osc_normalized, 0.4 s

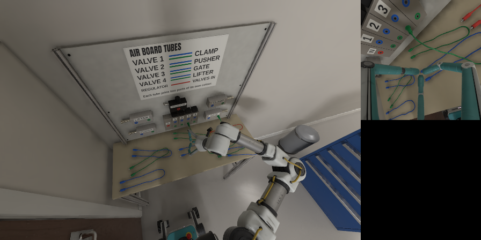R 569 -191 118, 55 21 -81, -75 -29 -59, 9, tips 0 -11 166, 10 6 166, -10 6 166. Base. Head -16 53. Camera 220 -30 862, 57 -17 -80, -28 -96 0

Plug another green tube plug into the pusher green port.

[-0.105, 0.107, -0.129, -0.144, 0.256, 0.325, 0.87, 0.000, -0.029, 0.020, 0.028, 0.016, 0.020, -0.028, 0.016, 0.020, 0.000, 0.000, 0.000, 0.000, 0.000]
